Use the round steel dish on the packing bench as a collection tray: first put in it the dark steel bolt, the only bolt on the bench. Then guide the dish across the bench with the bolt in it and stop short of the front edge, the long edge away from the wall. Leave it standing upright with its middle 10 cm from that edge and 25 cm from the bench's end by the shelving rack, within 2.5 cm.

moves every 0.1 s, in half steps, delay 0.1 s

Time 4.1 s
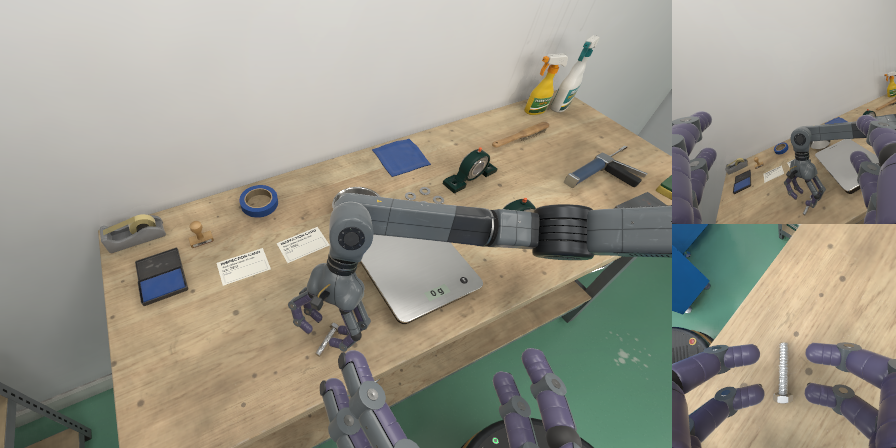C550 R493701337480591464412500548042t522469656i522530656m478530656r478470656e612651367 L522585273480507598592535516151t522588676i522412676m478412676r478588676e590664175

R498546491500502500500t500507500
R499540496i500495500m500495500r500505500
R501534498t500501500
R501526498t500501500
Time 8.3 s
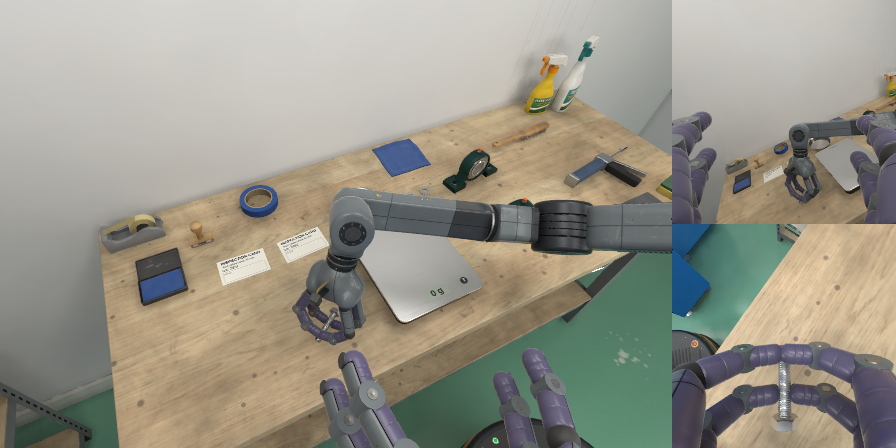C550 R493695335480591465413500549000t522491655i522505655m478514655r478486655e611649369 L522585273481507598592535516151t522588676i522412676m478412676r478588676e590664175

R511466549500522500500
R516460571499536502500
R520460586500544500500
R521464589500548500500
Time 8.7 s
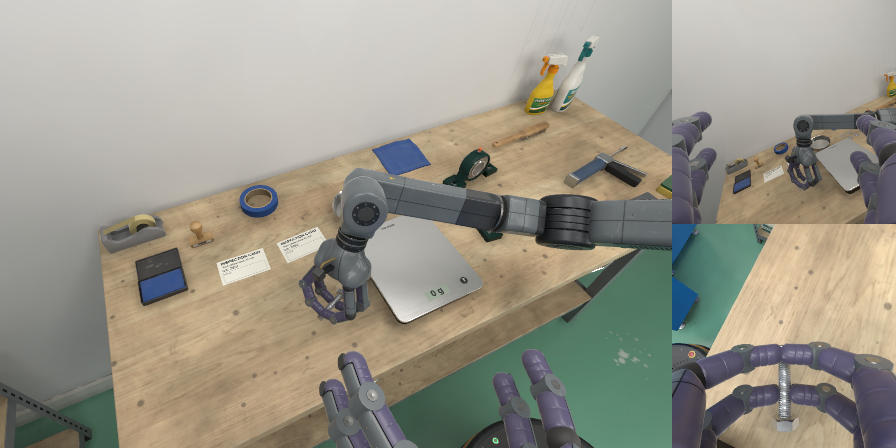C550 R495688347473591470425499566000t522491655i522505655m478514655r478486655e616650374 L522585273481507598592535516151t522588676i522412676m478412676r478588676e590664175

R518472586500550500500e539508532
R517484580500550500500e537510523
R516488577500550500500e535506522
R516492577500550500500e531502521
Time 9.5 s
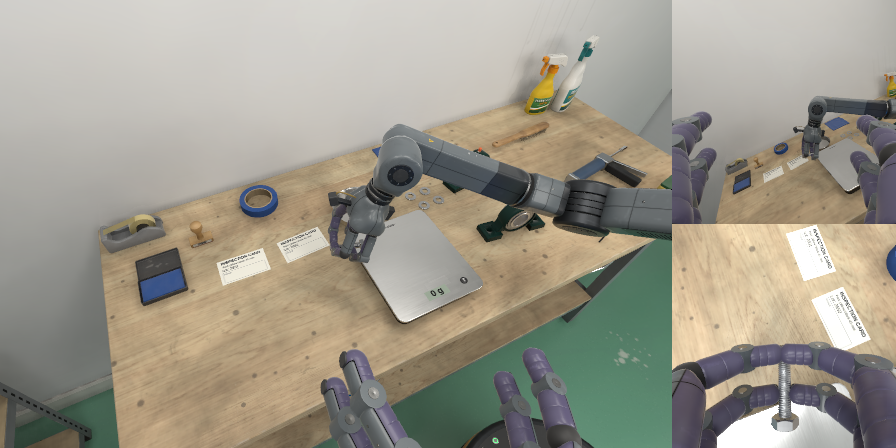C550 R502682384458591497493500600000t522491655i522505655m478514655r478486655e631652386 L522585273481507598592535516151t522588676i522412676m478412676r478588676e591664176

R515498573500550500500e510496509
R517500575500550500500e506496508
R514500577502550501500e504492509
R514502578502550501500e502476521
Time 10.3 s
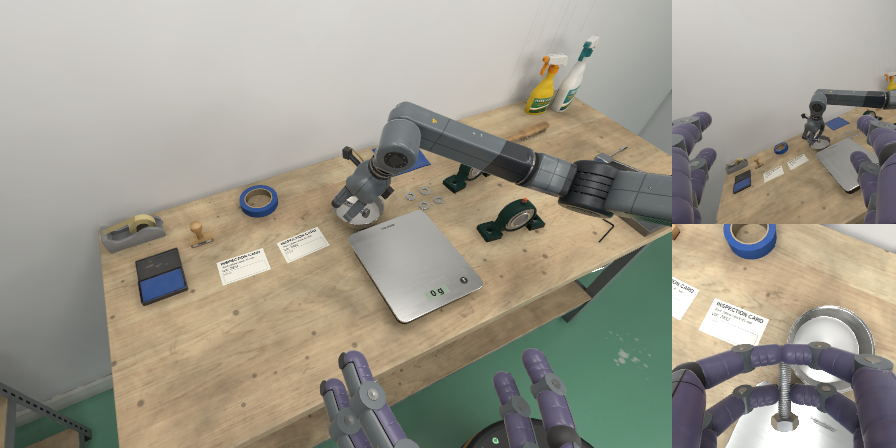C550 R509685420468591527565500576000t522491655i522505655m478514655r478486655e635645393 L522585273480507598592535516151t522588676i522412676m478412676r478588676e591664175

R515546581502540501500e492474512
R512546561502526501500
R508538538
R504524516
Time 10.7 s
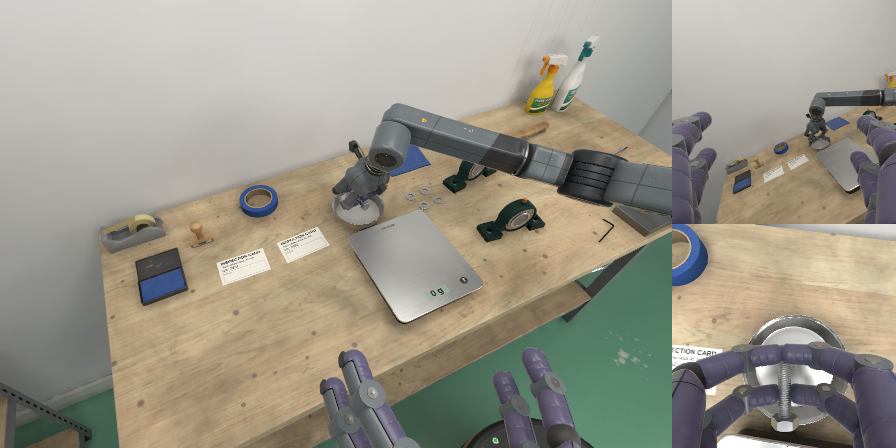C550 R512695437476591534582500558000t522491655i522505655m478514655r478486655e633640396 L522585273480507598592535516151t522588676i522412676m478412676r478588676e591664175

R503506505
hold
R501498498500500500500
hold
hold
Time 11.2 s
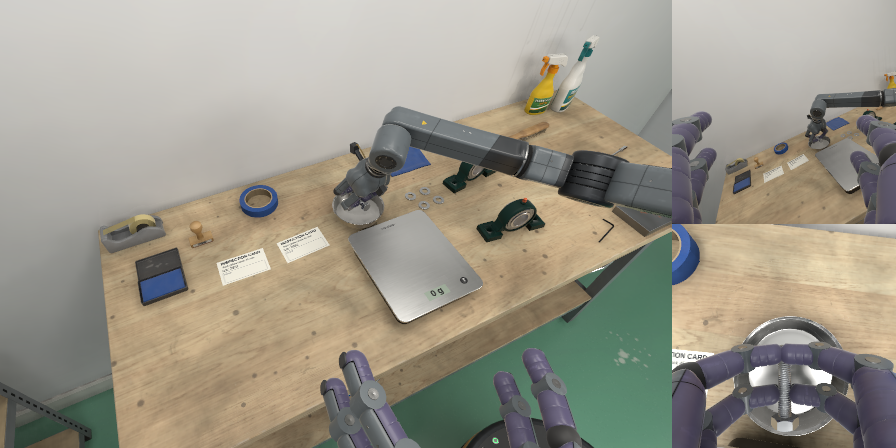C550 R512696437476591535582500558000t522491655i522505655m478514655r478486655e633640396 L522585273481507598592535516151t522588676i522412676m478412676r478588676e591664175

R498498499
hold
hold
hold
R502520507
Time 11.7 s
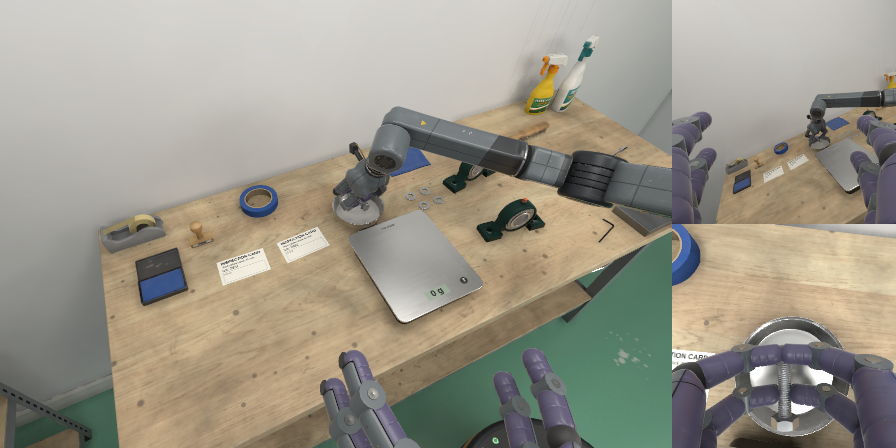C550 R512696437475591535582500558000t522491655i522505655m478514655r478486655e633640395 L522585273481507598592535516151t522588676i522412676m478412676r478588676e591664175

R503540511
R502546509
R500538506
R501532502
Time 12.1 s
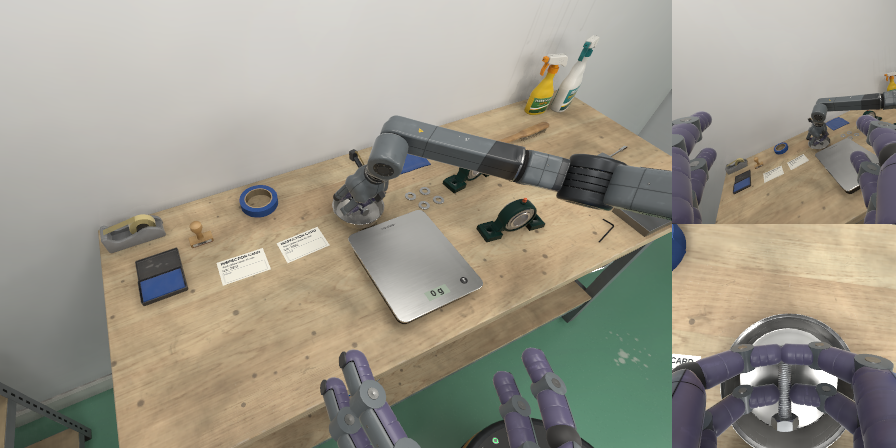C550 R512705440476591535582500558000t522491655i522505655m478514655r478486655e633642394 L522585273480507598592535516151t522588676i522412676m478412676r478588676e591664175

R500522500
R501510498t500501498i500498497m500496497r500504497
Rt500492500i500509500m500503500r500497500
Rt500487502i500517501m500508501r500492501
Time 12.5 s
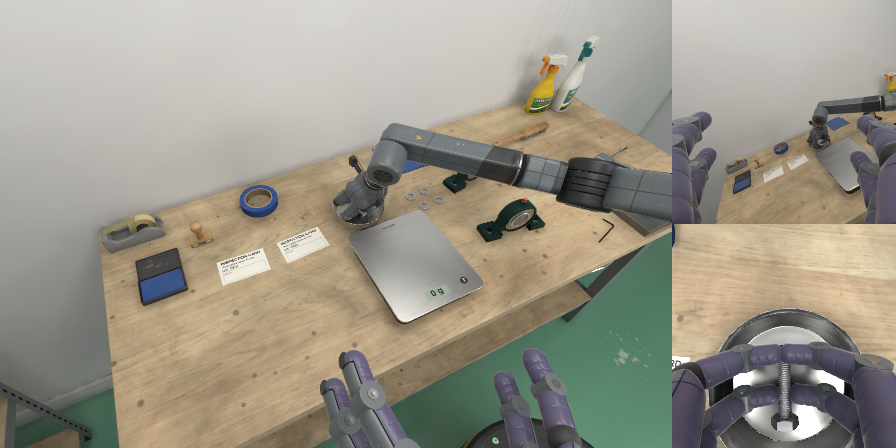C550 R512709439475591535582500558000t522490655i522506655m478514655r478486655e632642394 L522585273481507598592535516151t522588676i522412676m478412676r478588676e591664175

R502500501t500487503m500509501r500491501
Rt500493501i500511501
Rm500503500
hold
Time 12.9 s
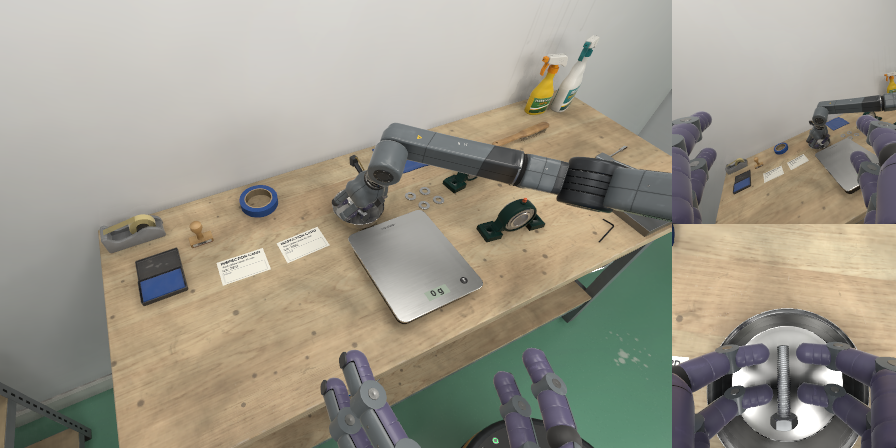C550 R513708440475591535582500558026t522478657i522522656m478523656r478478656e633643394 L522585273481507598592535516151t522588676i522412676m478412676r478588676e591664175

Rr500497500
Rr500497501
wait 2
R504474493500502500500r500497501
R512450487495504503500
R535444493474516511500r500499500
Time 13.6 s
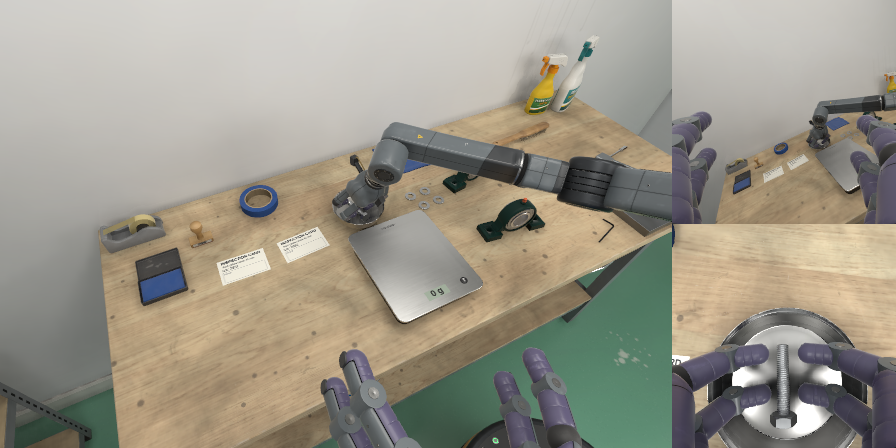C550 R513705438475591534582501557026t522477656i522523656m478523656r478476656e635642395 L522585273481507598592535516151t522588676i522412676m478412676r478588676e591664175

R562454501450526522500r500501500
R575478513441532527500
R578504517441532525500r500502500
R566516516451526520500
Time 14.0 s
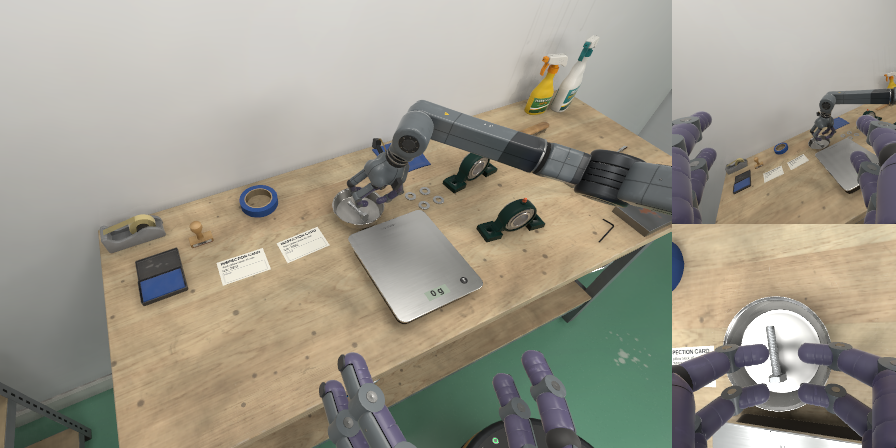C550 R524697437466593512588527539026t522477656i522523656m478523656r478476656e648643400 L522585273481507598592535516151t522588676i522412676m478412676r478588676e591664176

R551514512465518515500
R527508507481510509500
R510502503
R502500501
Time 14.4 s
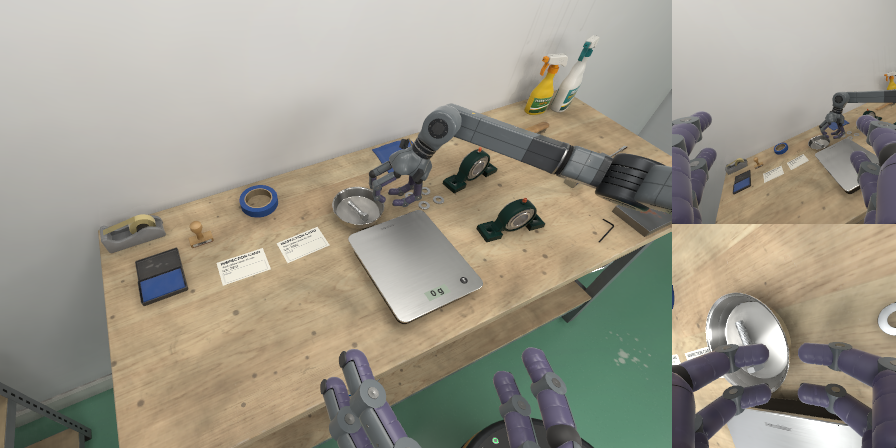C550 R534700439455589492588545516026t522477656i522523656m478523656r478477656e660647400 L522585273481507598592535516151t522588676i522412676m478412676r478588676e591664175

hold
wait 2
R502500501
hold
hold
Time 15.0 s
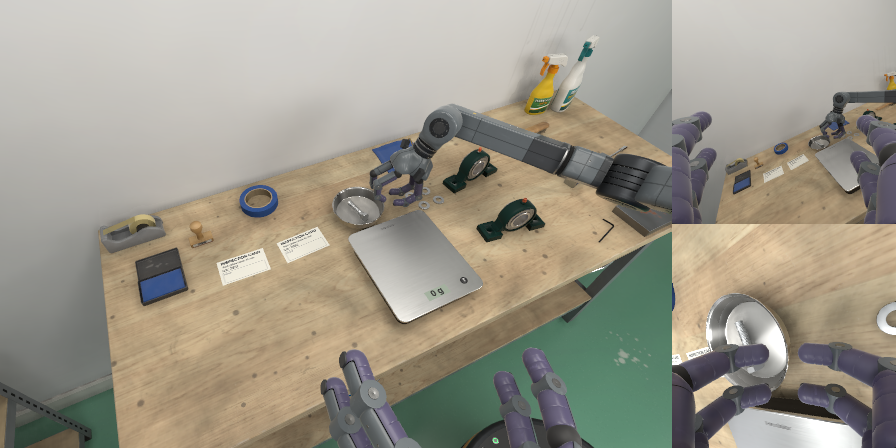C550 R535700440455589492588545516026t522477656i522523656m478523656r478477656e661647400 L522585273481507598592535516151t522588676i522412676m478412676r478588676e591664175

hold
R491516502
R481530501
R480536499
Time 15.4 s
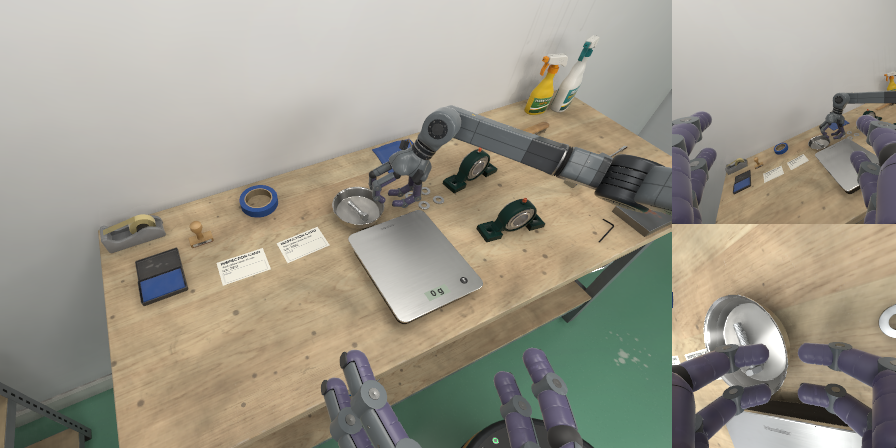C550 R534703440456589492588545516026t522477656i522523656m478523656r478477656e660647400 L522585273481507598592535516151t522588676i522412676m478412676r478588676e591664175

R482534499
R486528498
R488520497
hold
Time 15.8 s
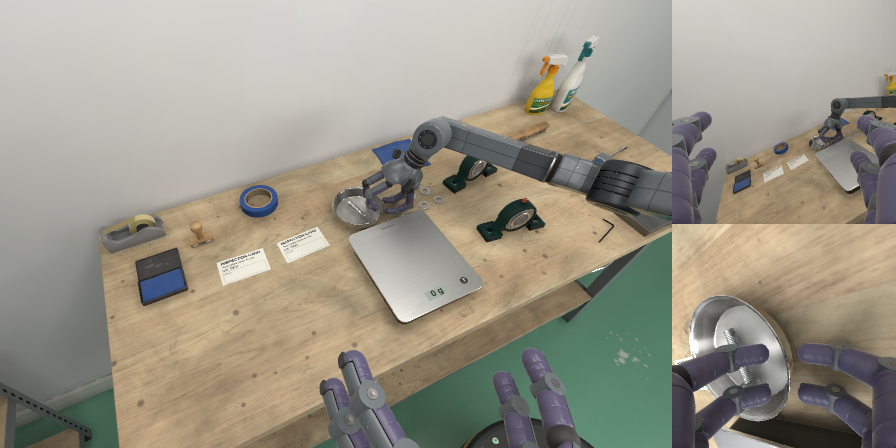C550 R529710440456589492588545516026t522477656i522523656m478523656r478477656e654649398 L522585273480507598592535516151t522588676i522412676m478412676r478588676e591664175

R498502499
Rt500504500i500496500m500496500r500505500
Rt500505500i500495500m500495500
Ri500495500r500506500
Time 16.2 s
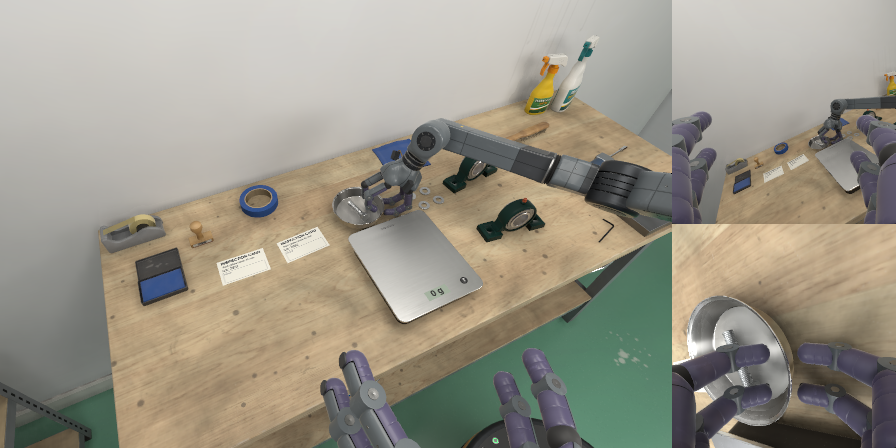C550 R529710439456589492588545516021t522481656i522520656m478520656r478480656e654649398 L522585273481507598592535516151t522588676i522412676m478412676r478588676e591664175

Rt500503500i500495500m500495500r500506500
Rt500503500i500495500m500495500r500505500
Ri500495500m500495500r500506499
Rt500504500i500495500m500495500r500506500
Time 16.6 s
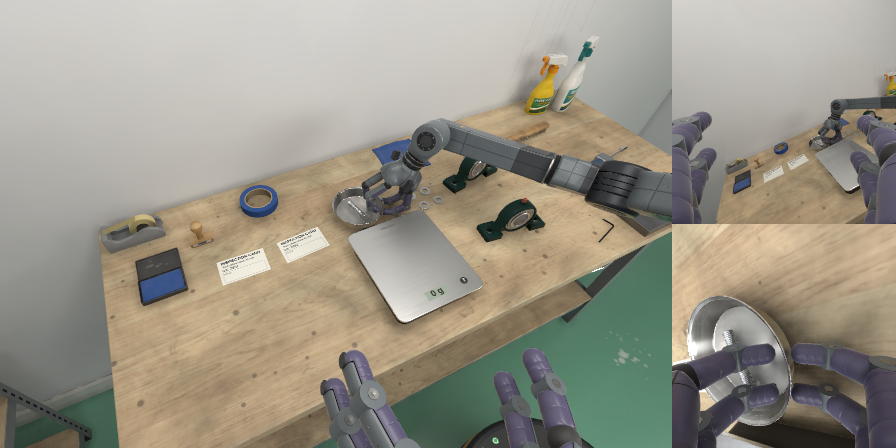C550 R529710439455589492588545516012t522484656i522515656m478515656r478486656e654649398 L522585273481507598592535516151t522588676i522412676m478412676r478588676e591664175

Rt500504500i500495500m500495500r500505500
Rt500504500i500495500m500495500r500505500
Rt500504500i500500499m500501500r500504500
Rt500505499i500501499r500501499
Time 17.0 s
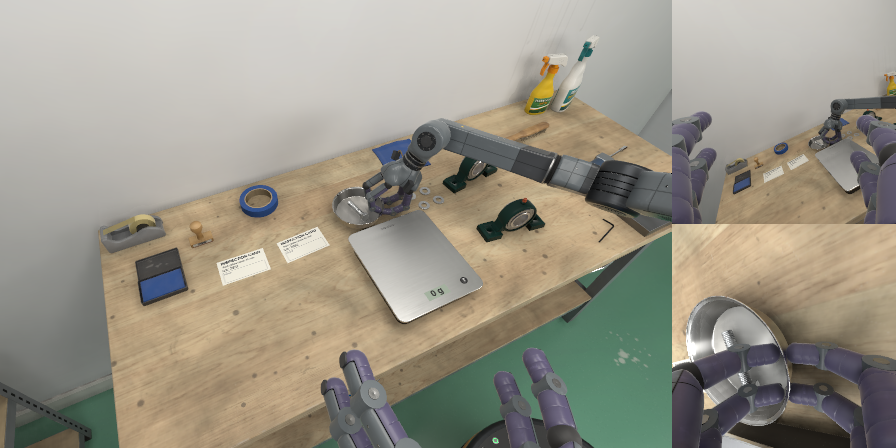C550 R529710440456589492588545516003t522489656i522511657m478511657r478491657e654649398 L522585273481507598592535516151t522588676i522412676m478412676r478588676e591664175

Rt500505499m500501499r500500499
Rt500501499i500496499m500496499r500504498
Rt500506495i500486492m500486492r500513492
Rt500511490i500477485m500477485r500522485
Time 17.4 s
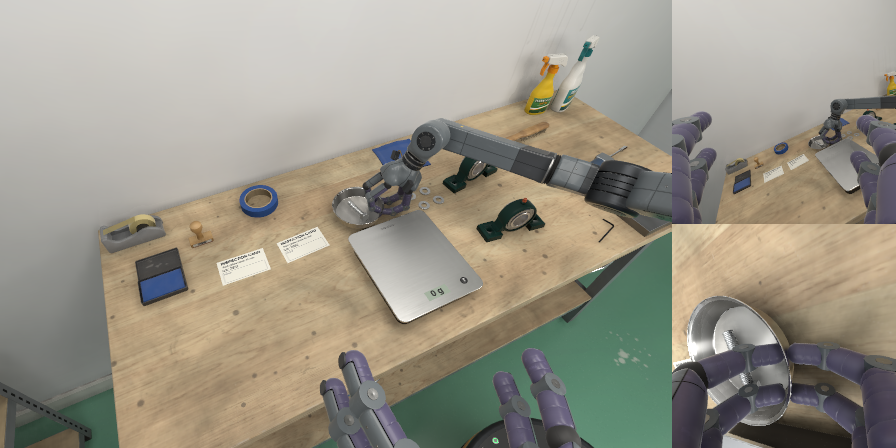C550 R529710440456589492588545516001t522492656i522512656m478512656r478492656e654649398 L522585273481507598592535516151t522588676i522412676m478412676r478588676e591664175

Rt500515488i500473481m500473481r500526481
Rm500474481
hold
Ri500474481r500525481
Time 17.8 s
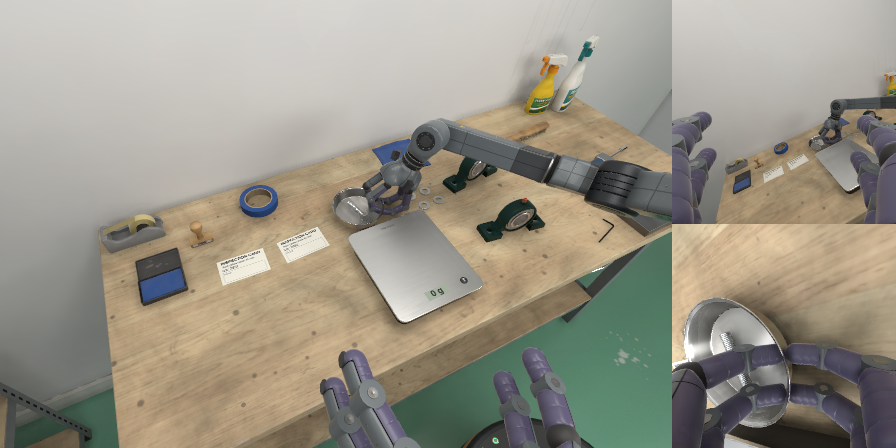C550 R529710440456589492588545516000t522492655i522511656m478512656r478493656e654649398 L522585273481507598592535516151t522588676i522412676m478412676r478588676e591664175

hold
R501496498
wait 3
R490496497499500504500
R476496496
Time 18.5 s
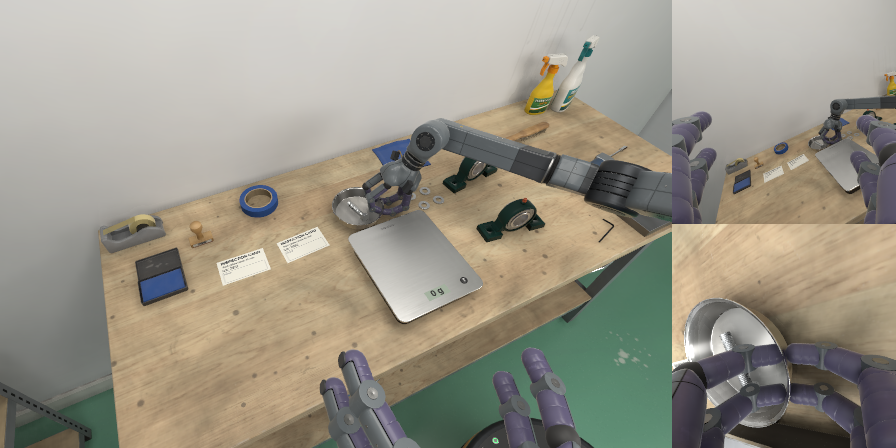C550 R529710439456589492588545516000t522492655i522511656m478512656r478493656e653649397 L522585273481507598592535516151t522588676i522412676m478412676r478588676e591664175

R465496492499498504500
R455494490501496504500
R445492487499496510500
R438488485498496514500
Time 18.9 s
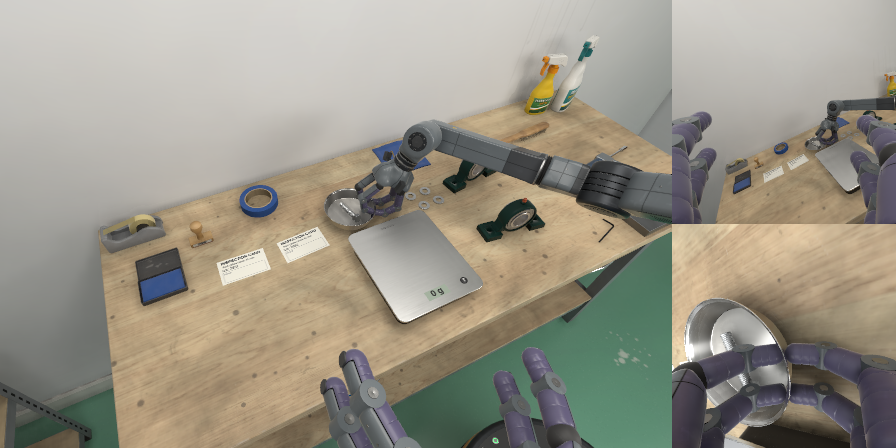C550 R520710438454588491587547517000t522492656i522511656m478512656r478493656e644648395 L522585273480507598592535516151t522588676i522412676m478412676r478588676e591664175

R431490479497496512500
R426494475498498508500
R427496471
R428492468501502502500
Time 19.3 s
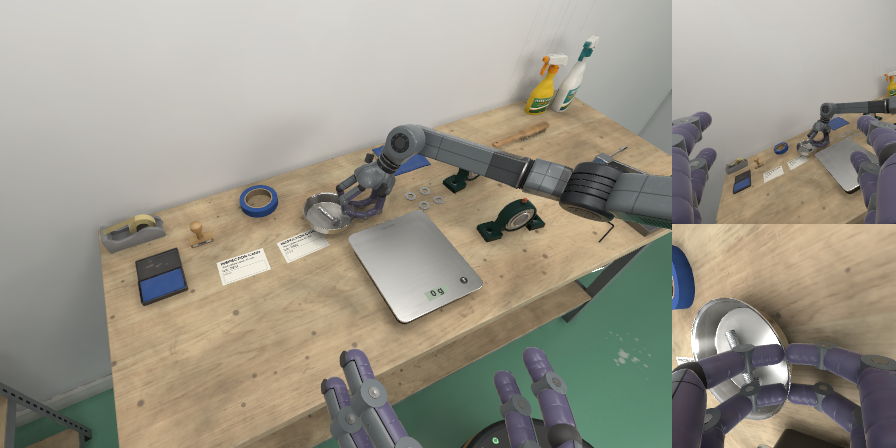C550 R507708434449585488583553518000t522492656i522511656m478511656r478493656e634646392 L522585273480507598592535516151t522588676i522412676m478412676r478588676e591664175

R431494464501504502500
R434494461501504502500
R437496458501506502500r500526479
R441494452501508502500
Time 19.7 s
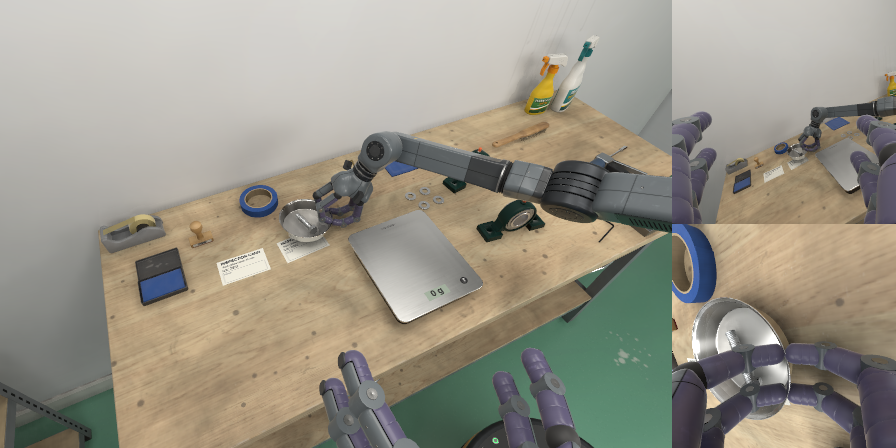C550 R490708425449585489583553517000t522492656i522511656m478511656r478493656e617639384 L522585273480507598592535516151t522588676i522412676m478412676r478588676e591664175

R447496444501508502500
R453494437501508502500e477508471
R465496432499510502500
R474496429499510502500
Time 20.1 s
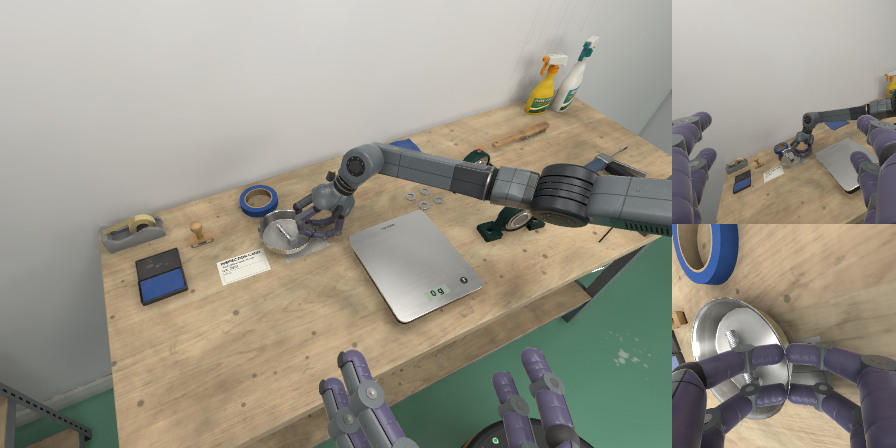C550 R478708412448585493584553512000t522492656i522511656m478511656r478493656e611639378 L522585273480507598592535516151t522588676i522412676m478412676r478588676e591664175

R485496425499510502500
R495494422499508504500
R503498422499508504500
R505498422499506502500
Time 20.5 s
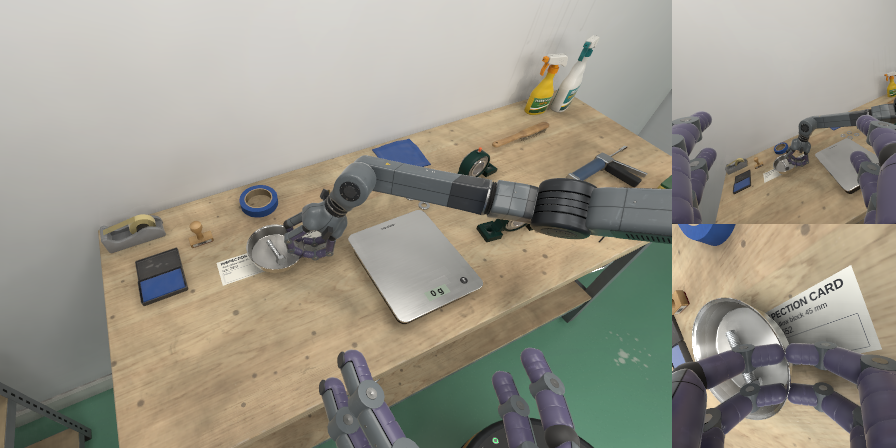C550 R475708398447585496585553506000t522492656i522511656m478511656r478493656e614644377 L522585273481507598592535516151t522588676i522412676m478412676r478588676e591664175

R503496420
R502496419499502502500
R499500421498500499500e499520481
R497500422499498498500
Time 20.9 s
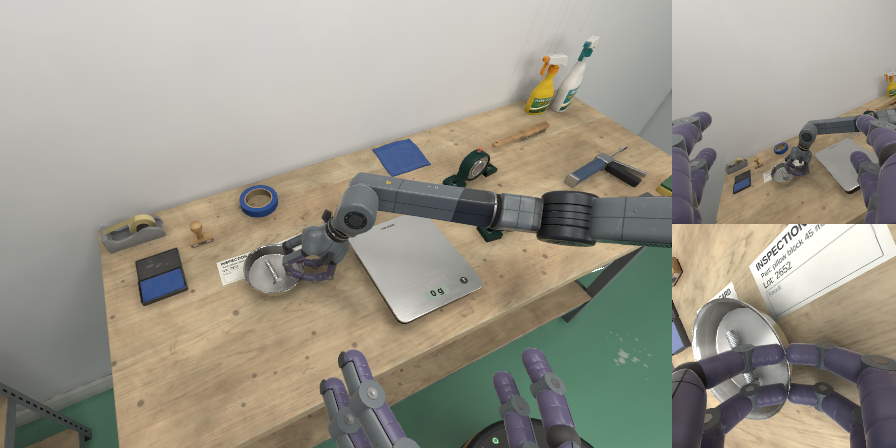C550 R476708380447585499585553503000t522492656i522511656m478511656r478493656e617650375 L522585273481507598592535516151t522588676i522412676m478412676r478588676e591664175

R494506424500500492500
R492508425501500488500
R490510423
R489508418
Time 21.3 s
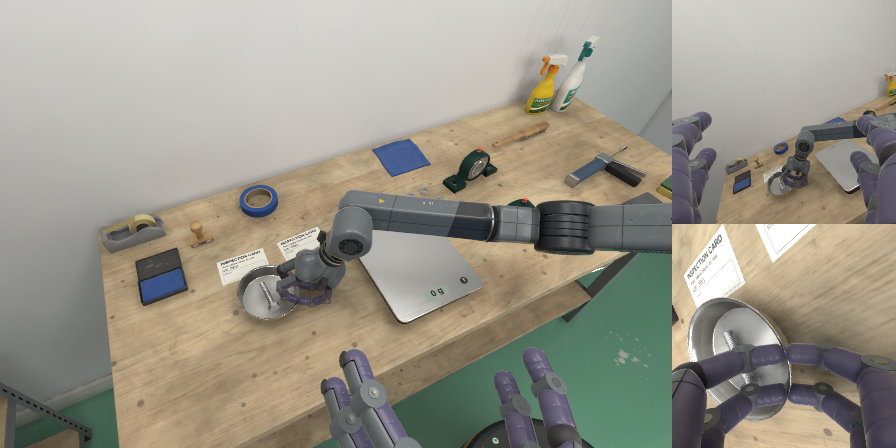C550 R475709364452588499588548503000t522492655i522511656m478511656r478493656e613650369 L522585273481507598592535516151t522588676i522412676m478412676r478588676e590664175

R490508416
R488508416499500498500e476492473
R486508417e473488472
R485508419e472484474
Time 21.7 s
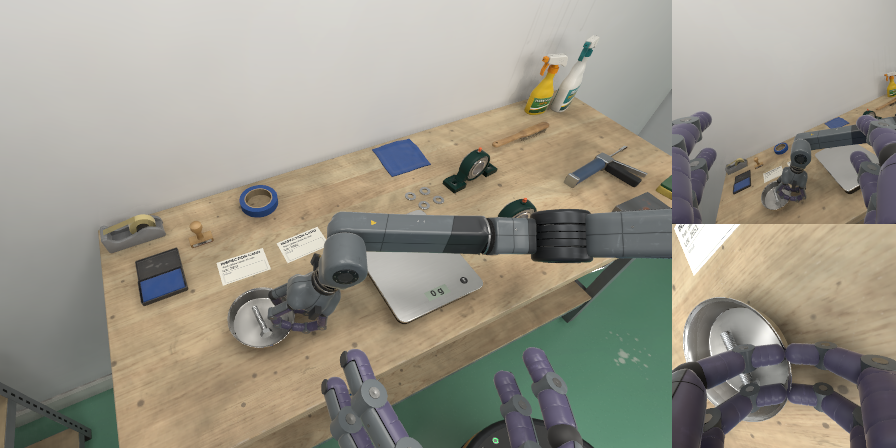C550 R471709345453588500588547503000t522492655i522511656m478511656r478493656e607648362 L522585273480507598592535516151t522588676i522412676m478412676r478588676e591664175

R485508419498498499500e473482472
R485508419e472486465
R484508423t500514490r500526478e469484462
R483508427e470478465
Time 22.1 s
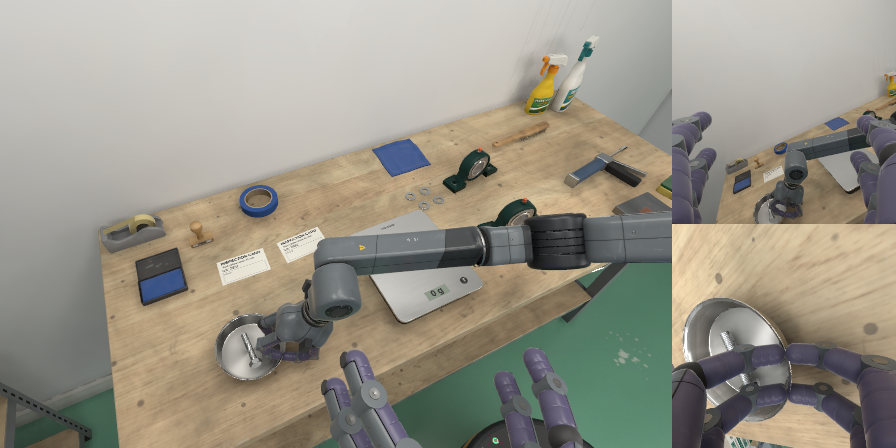C550 R468709330453588499588547502000t522492655i522511656m478511656r478493656e602645357 L522585273480507598592535516151t522588676i522412676m478412676r478588676e591664175

R484508437e474480466
R487508449
R492508461498496499500
R496508470
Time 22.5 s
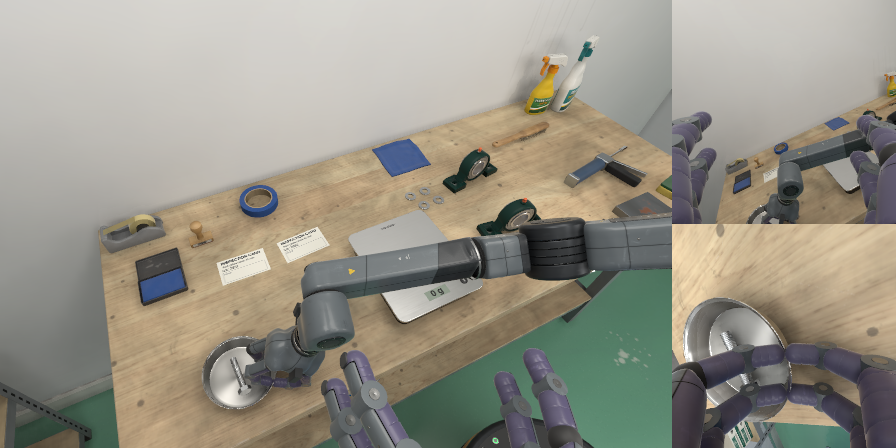C550 R465709316453588499588547503000t522492655i522511656m478511656r478493656e596641349 L522585273480507598592535516151t522588676i522412676m478412676r478588676e591664175

R498508483
hold
hold
R499508498499498496500
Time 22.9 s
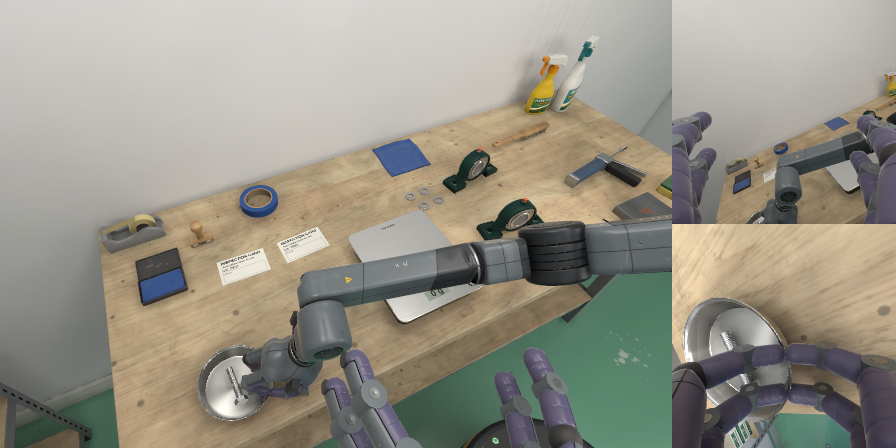C550 R464709314453588499588547504000t522492655i522511656m478511656r478493656e596640348 L522585273481507598592535516151t522588676i522412676m478412676r478588676e591664175

R499508498499498489500
R499508498500500485500
R501508498499500487500
hold
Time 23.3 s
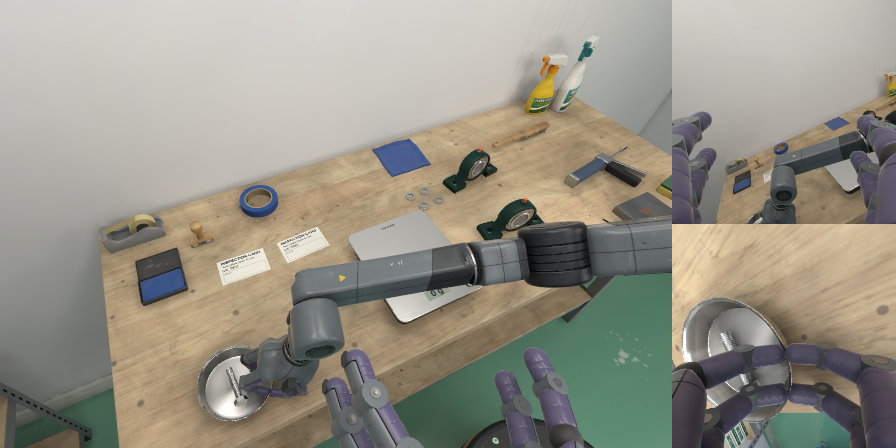C550 R464708314460591499591540504000t522492655i522511656m478511656r478493656e592635343 L522585273480507598592535516151t522588676i522412676m478412676r478588676e591664175

hold
R504510499499498498500
hold
hold
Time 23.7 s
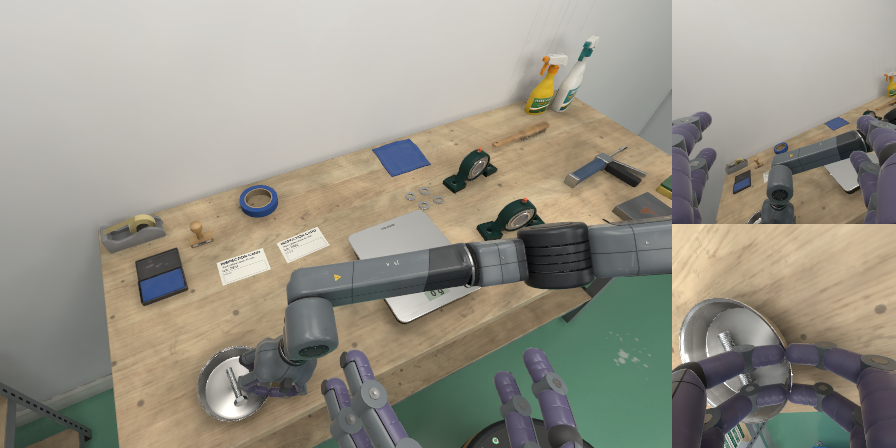C550 R464708314461592499592539504000t522492655i522511656m478511656r478493656e592634342 L522585273481507598592535516151t522588676i522412676m478412676r478588676e591664175

R500498500499500502500r500526477
hold
hold
hold
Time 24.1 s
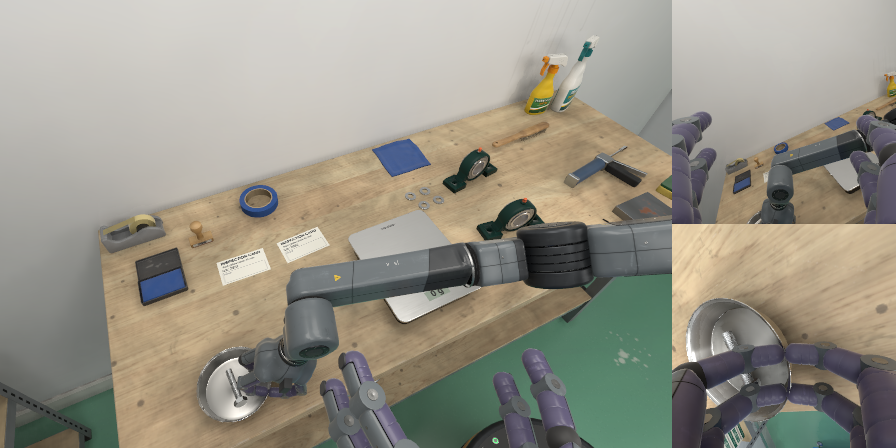C550 R464708313460592499592540504000t522492656i522510656m478511656r478493656e592635343 L522585273481507598592535516151t522588676i522412676m478412676r478588676e591664175

R500496500499500502500
hold
R502498501
hold
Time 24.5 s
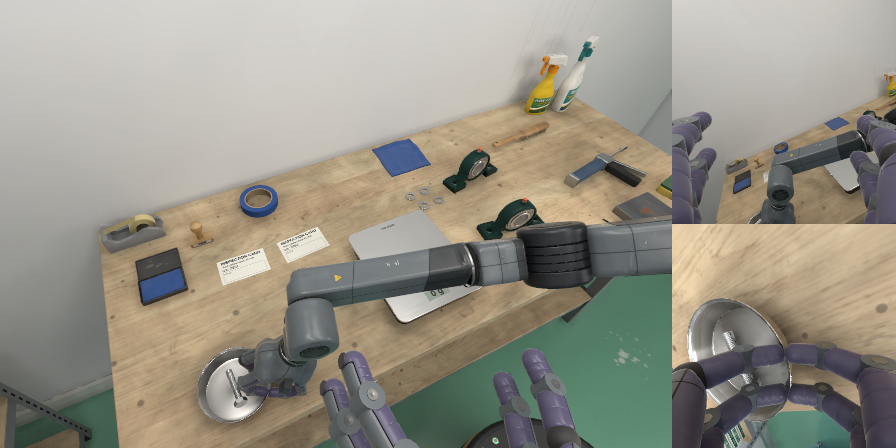C550 R464708313460592499592540504000t522492656i522510656m478511656r478493656e592635343 L522585273481507598592535516151t522588676i522412676m478412676r478588676e591664175

hold
hold
R500500500500500500500t500508494i500485491m500485491r500516488
Rt500501499i500498499m500498499r500502499
Rt500499500i500501500m500501500r500499500
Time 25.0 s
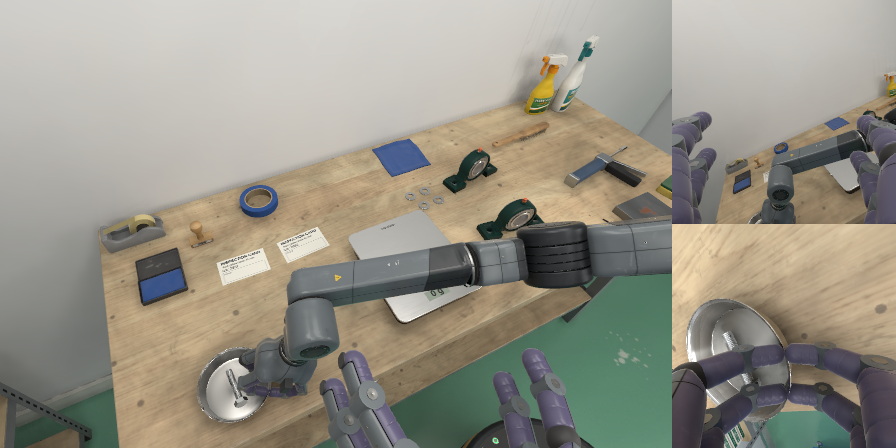C550 R464708313460592500592540504000t522491656i522510656m478511656r478493656e592635343 L522585273481507598592535516151t522588676i522412676m478412676r478588676e591664175

Rt500497500i500503500m500503500r500497500
Rt500496500i500504500m500504500r500496500
Rt500492500i500507500m500507500r500490500
Rt500491500i500508500m500508500r500489500
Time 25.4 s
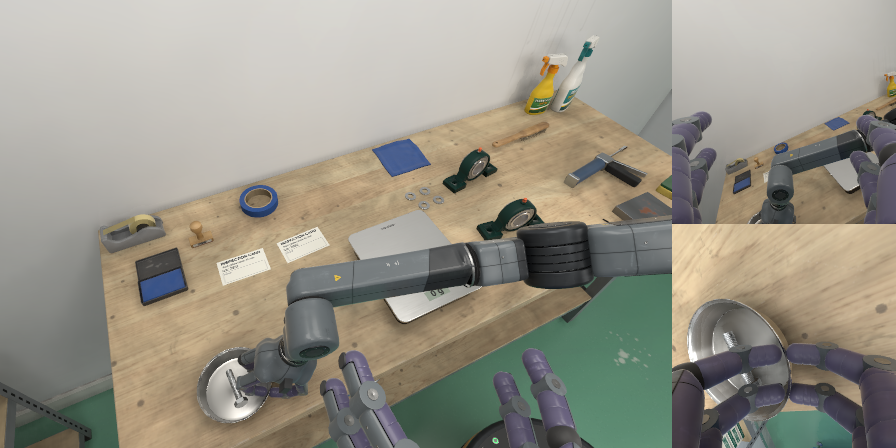C550 R464708313460592499592540504006t522488656i522513656m478514656r478490656e592635343 L522585273481507598592535516151t522588676i522412676m478412676r478588676e591664175

Rm500505500
hold
hold
hold
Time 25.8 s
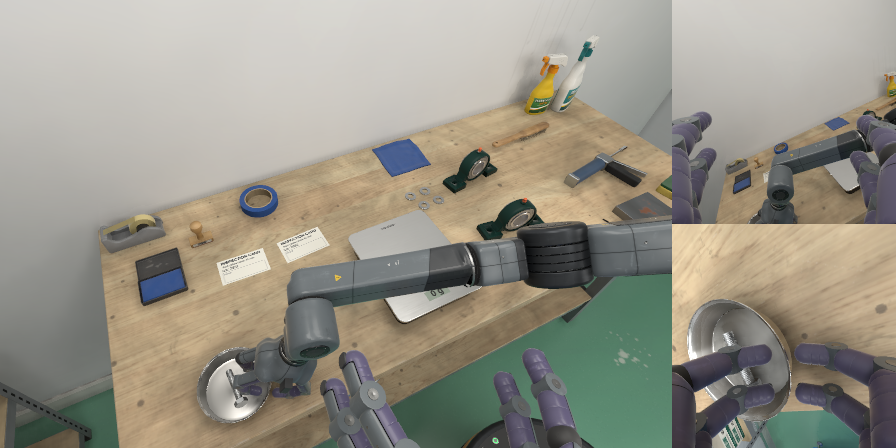C550 R464708313460592499592540504021t522480656i522520656m478520656r478480656e592635343 L522585273481507598592535516151t522588676i522412676m478412676r478588676e591664175

hold
R504494501499500498500t500494500i500507500m500507500r500493500
R514482502497500495500t500488500i500513500m500513500r500487500
R524462504
R530436510
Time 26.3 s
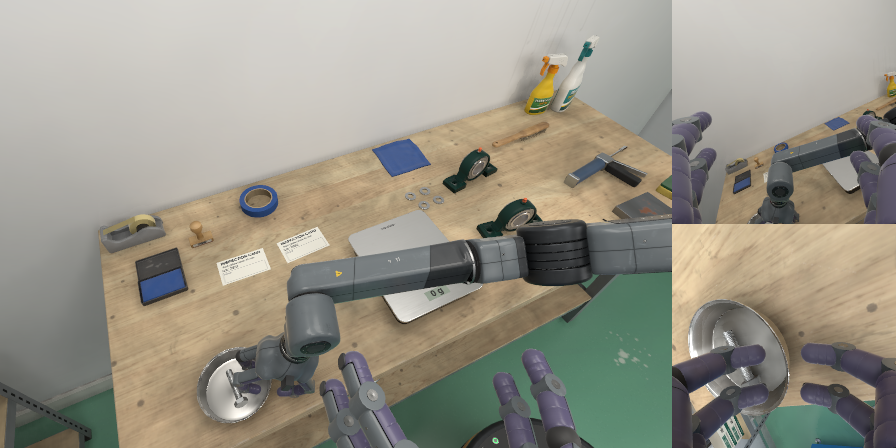C550 R466705314462592498592538504038t522472656i522528656m478528656r478472657e592635345 L522585273481507598592535516151t522588676i522412676m478412676r478588676e591664175

R535416522
R535410532
R532414542
R528418549
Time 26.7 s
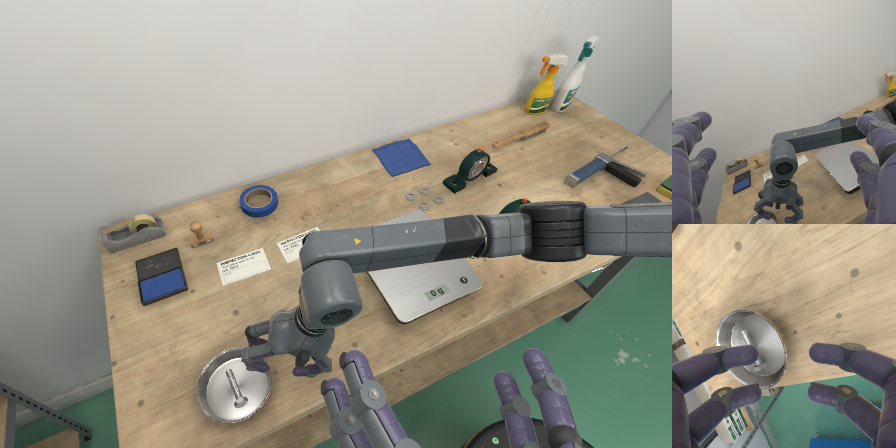C550 R473687319461592498592539504047t522467656i522533656m478533656r478467657e597636357 L522585273481507598592535516151t522588676i522412676m478412676r478588676e591664176

R524428548e514490539
R518444540
R511464526
R505482512
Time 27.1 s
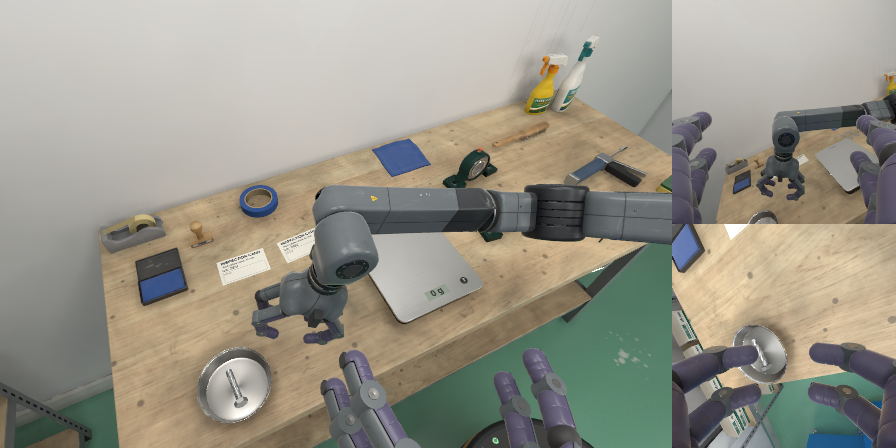C550 R478673329462592498592538504047t522467656i522533656m478533656r478467657e601634368 L522585273481507598592535516151t522588676i522412676m478412676r478588676e590664175

hold
hold
hold
hold
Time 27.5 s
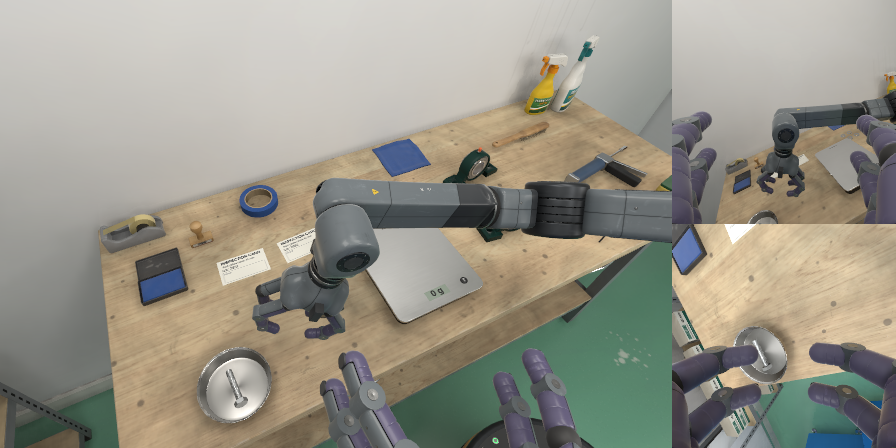C550 R478672329462593498592538504047t522467656i522533656m478533656r478467657e600634368 L522585273481507598592535516151t522588676i522412676m478412676r478588676e590664175

hold
R502502501
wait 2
R499500502
hold
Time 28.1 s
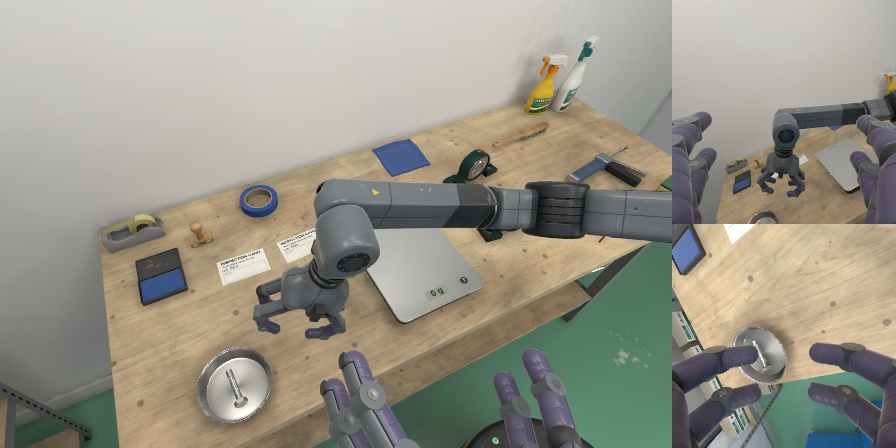C550 R478673329462593498592538504047t522467656i522533656m478533656r478467657e601634368 L522585273481507598592535516151t522588676i522412676m478412676r478588676e590664175

hold
hold
hold
hold
